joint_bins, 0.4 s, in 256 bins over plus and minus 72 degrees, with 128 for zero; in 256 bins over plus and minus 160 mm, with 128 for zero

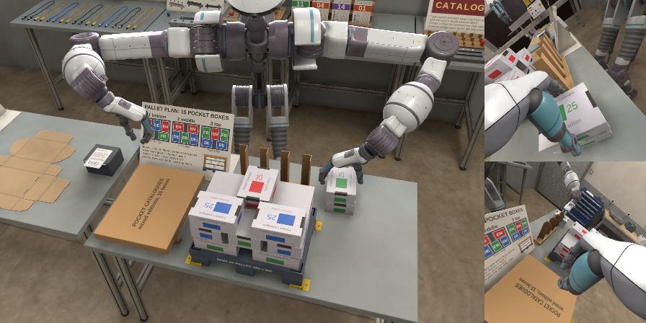R joints 150 95 -112 119 124 -80 -57, 475 -421 1086, 0 0 -100, 12 99 0, 20, tips 22 38 153, 30 78 155, 6 78 154. L joints 102 85 -99 124 112 -54 -73, 444 324 833, 0 0 -100, 12 99 0, 119, tips 21 14 151, 30 -130 153, 6 -130 155. Torso joints 437. Base. Camera 1657 38 2035, -74 -6 -67, -4 100 -5

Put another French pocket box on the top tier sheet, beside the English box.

128 128 128 128 128 128 128 43 128 128 128 128 128 128 128 128 128 127 128 128 128 128 129 127 255 128 124 129 128 131 129 128 129 128 128 128 128 128
